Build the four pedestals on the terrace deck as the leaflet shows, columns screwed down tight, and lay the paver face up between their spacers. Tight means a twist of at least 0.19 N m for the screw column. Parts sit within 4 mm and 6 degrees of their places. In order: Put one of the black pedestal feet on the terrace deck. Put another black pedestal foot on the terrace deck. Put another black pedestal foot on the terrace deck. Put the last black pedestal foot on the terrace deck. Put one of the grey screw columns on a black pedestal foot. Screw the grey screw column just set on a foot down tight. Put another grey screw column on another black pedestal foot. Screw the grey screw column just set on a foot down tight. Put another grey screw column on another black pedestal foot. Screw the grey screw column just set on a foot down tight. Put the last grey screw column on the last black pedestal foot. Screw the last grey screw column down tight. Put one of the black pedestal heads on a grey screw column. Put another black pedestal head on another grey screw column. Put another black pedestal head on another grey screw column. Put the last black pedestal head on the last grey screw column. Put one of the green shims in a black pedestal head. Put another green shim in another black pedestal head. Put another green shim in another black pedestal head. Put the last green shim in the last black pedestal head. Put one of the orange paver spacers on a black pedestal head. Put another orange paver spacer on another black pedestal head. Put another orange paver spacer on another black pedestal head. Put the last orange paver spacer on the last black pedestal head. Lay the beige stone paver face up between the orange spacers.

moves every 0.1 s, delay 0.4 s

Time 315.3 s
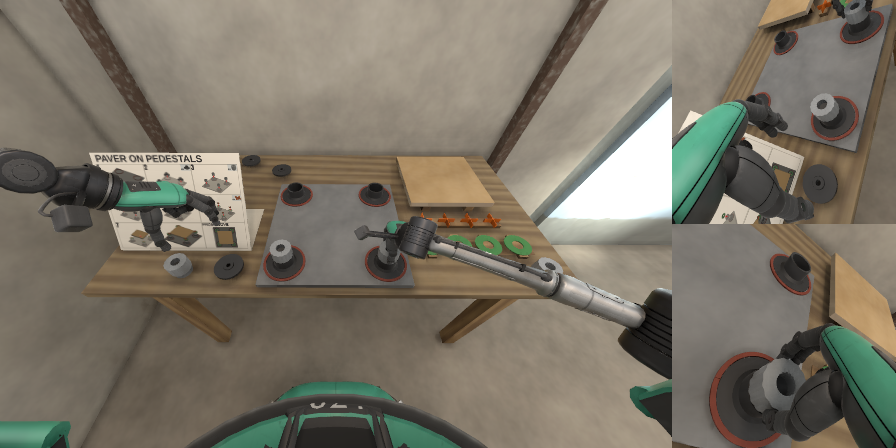C548 R536627344499600500518500598050t514514624i524578625m507579625r490543556l478542551e603569272 L424585329500600500429501429083t515502624i523404626m506404625r490460566l479461559e369531238 E500545

R501505498499520499500t509534492
R500505498499520499500
R500505499499520500500
R500505499499520500500
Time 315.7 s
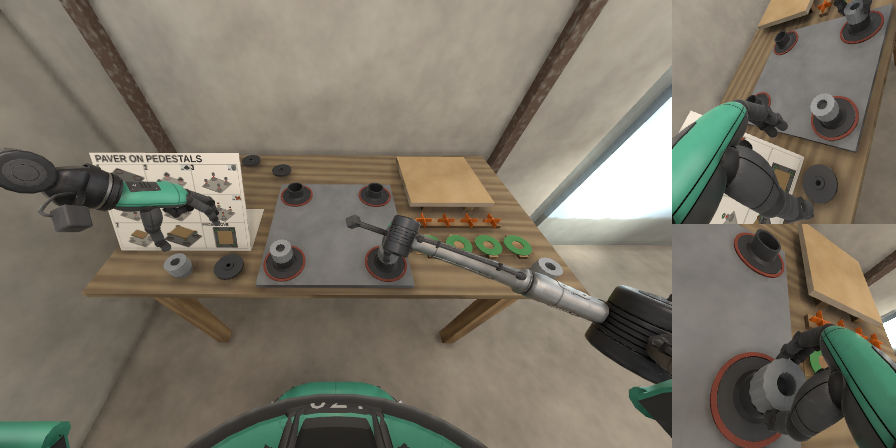C548 R536627344499600501545500589050t513514624i524578625m507579625r490543556l478542551e597573275 L424585329500600500429501429083t515502624i523404626m506404625r490460566l479461559e369531238 E500545

R500505499499519499500
R500505499499516499500
R500505499499513500500
R500505499499509500500
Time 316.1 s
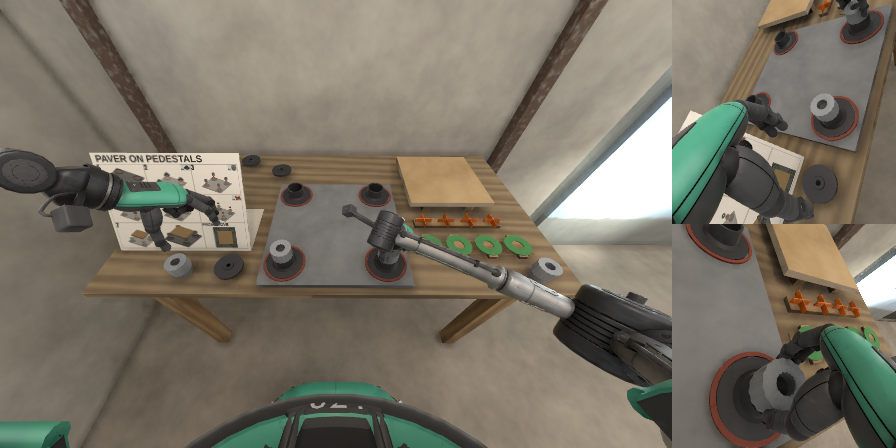C548 R536627344499600501568500573050t514514624i524578625m507579625r490543556l478542551e590577277 L424585329500600500429500429083t515502624i523404626m506404625r490460566l479461559e369531238 E500545

R500505499499505500500
hold
Rt509534491i497483497m498482496
hold
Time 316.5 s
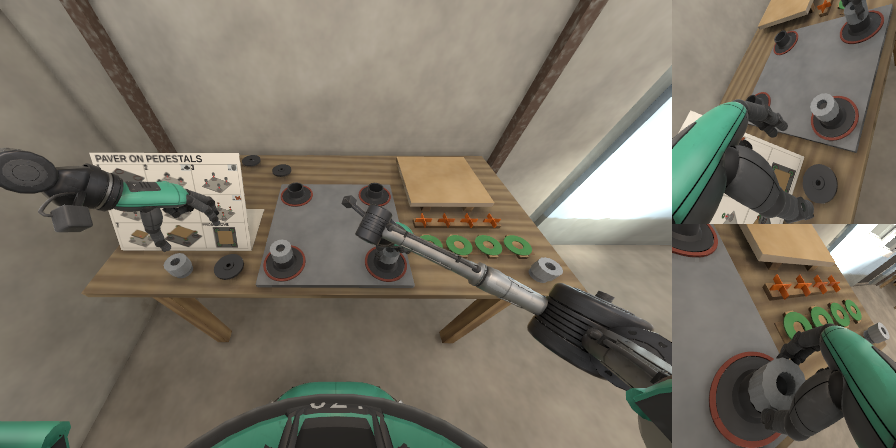C548 R536627344500600501583500556050t515514624i524578625m507579625r490543556l478542551e584580279 L424585329500600500429501429083t515502624i523404626m506404625r490460566l479461559e369531238 E500545

Rt507526495i498487498m499487497
R500504499t501509499i500495499m501496499
R500503498t499500500i501500500m501501500
Rt499499500i500501500m501501500
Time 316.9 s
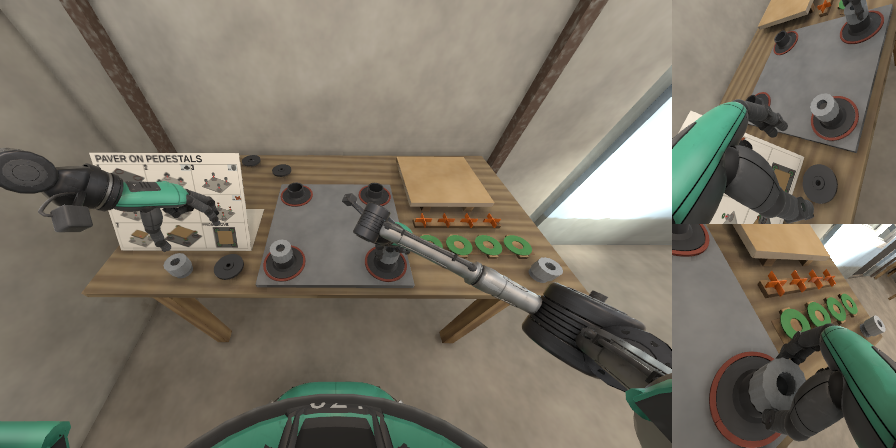C548 R536627345500600501585500553050t514514624i524578625m507579625r490543556l478542551e583580279 L424585329500600500429501429083t515502624i523404626m506404625r490460566l479461559e369531238 E500545

R500503499t499498500i500501500m500501500
R500501499t499498500i500502500m500502500e501498502
R500498499t500494500i500505500m500505500r500499501l500499501
R500497500t500491500i499511500m500511500r500499502l501498503
R500497500t501490500i499511500m500510500r500498506l501498505
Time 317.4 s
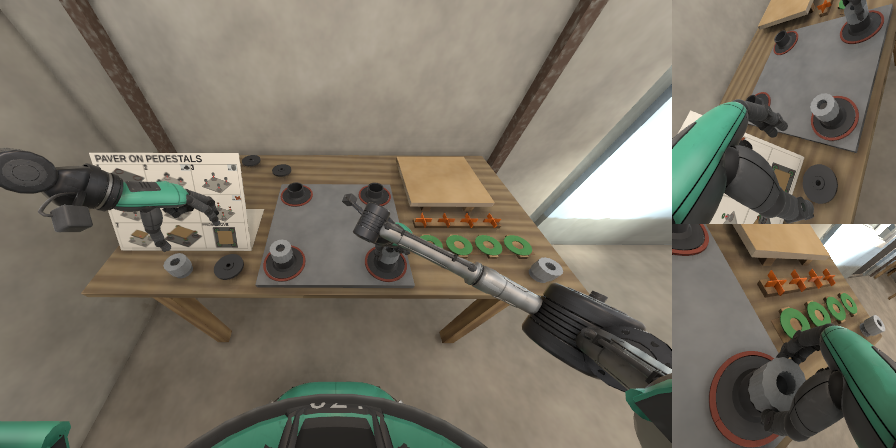C548 R536627344500600500585500552054t515512624i525580625m507581625r490543556l478542551e583580279 L424585329500600500429500429083t515502624i523404626m506404625r490460566l479461559e369531238 E500545

Rt500494500i499506500m500505500r500499504
hold
Rr500498503l500500502
Rt500501500r500498503
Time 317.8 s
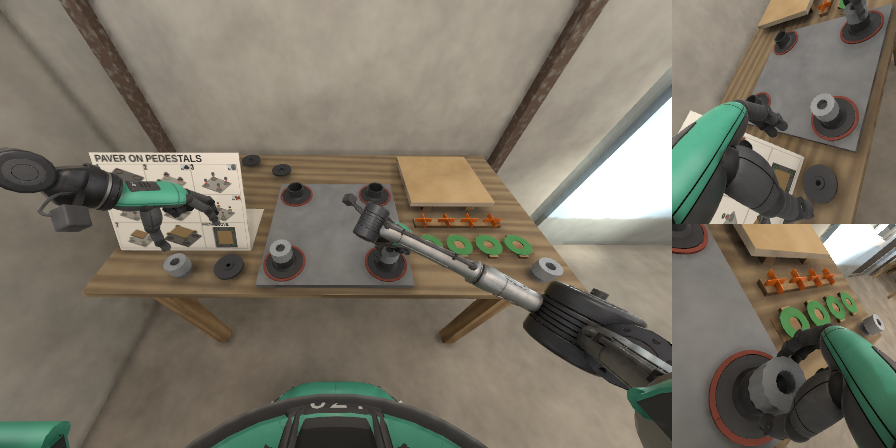C548 R536627344500600500585500552065t514506624i524586625m507587625r490542557l478540552e583579279 L424585329500600500429500429083t515502624i523404626m506404625r490460566l479461559e369531238 E500545

Rr500499503l500500502
R500500500500497500500l500500502
R500500500500492500500r500501501
R500499500500486500500r500501501l500500502
